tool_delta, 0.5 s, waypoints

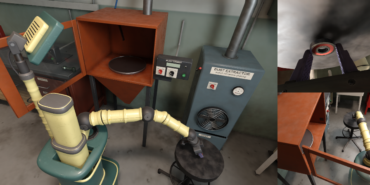R 471 1007 650, 51 86 -3, 5 0 100, 45. Camera 1636, 2 60 80, 100 -3 0

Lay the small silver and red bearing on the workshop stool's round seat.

R505500515500499500490
